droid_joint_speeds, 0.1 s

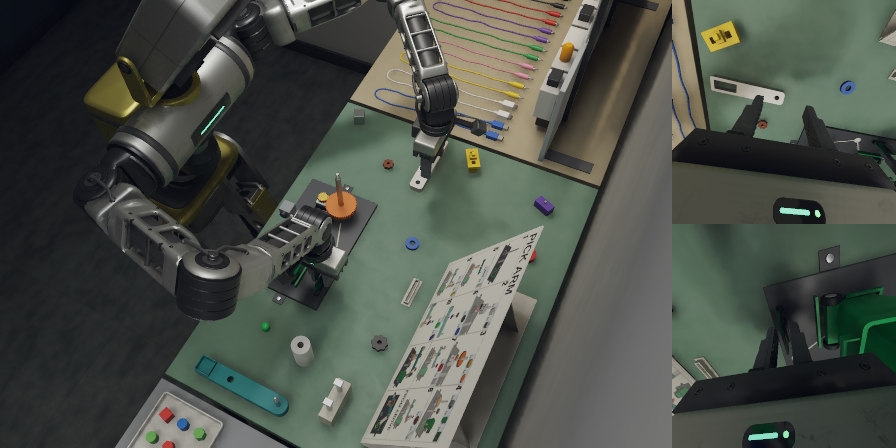R joints 105 18 -128 114 -89 54 0, 347 -66 40, 0 0 -100, -100 -1 0, 18. L joints 104 51 -113 101 -84 77 48, 450 250 122, 0 0 -100, 1 -100 0, 56. Torso joints 400. Base. Camera 739 -546 1231, -31 43 -85, 88 48 -7

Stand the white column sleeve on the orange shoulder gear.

[0.25, 0.19, 0.17, 0.13, 0.29, 0.20, -0.28, 0.77, 0.00, -0.01, 0.00, -0.01, 0.00, 0.00, 0.00, 0.49, -0.001, 0.000, 0.000, 0.00]
